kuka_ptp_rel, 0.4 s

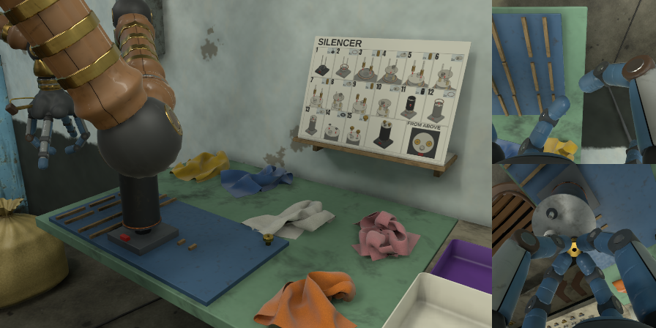R joints 36 27 -78 113 30 -115 136, 521 -24 249, 0 0 -100, 15 -99 -1, 16, tips 0 -18 178, 18 -1 177, 0 18 178, -17 -1 177. L joints 65 77 -126 113 61 -63 14, 513 326 170, 0 0 -100, -70 71 0, 24, tips 0 22 163, 146 0 157, 0 -22 163, -146 0 158. Torso joints 620. Base. Camera -64 -776 540, 74 58 -33, 61 -79 0

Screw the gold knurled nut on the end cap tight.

R: PTP_REL {A1 1.31, A2 8.69, A3 -6.96, A4 0.76, A5 9.22, A6 3.79, A7 -16.36}
R: GRIP(8.4)
R: SET_thumb({thumb_x 0.0, thumb_y -1.6, thumb_z 1.3})
R: SET_index({index_x 2.7, index_y -0.1, index_z 2.0})
R: SET_middle({middle_x 1.2, middle_y 2.6, middle_z 1.5})
R: SET_ring({ring_x -0.8, ring_y 1.1, ring_z 0.4})
L: PTP_REL {A1 0.10, A2 0.02, A3 -0.04, A4 0.10, A5 -0.07, A6 0.03, A7 0.01}
L: GRIP(24.1)
